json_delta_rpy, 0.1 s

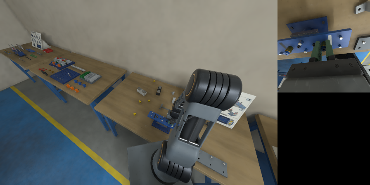R 300 -148 101, 1 0 -100, -62 -78 0, 15. Base. Head -10 46. Camera 19 153 763, 68 -12 -72, -17 -98 0

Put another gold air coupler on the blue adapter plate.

{"arm": {"position": {"x": 0.0, "y": 0.0, "z": -3.0}, "grip": 0.00}}
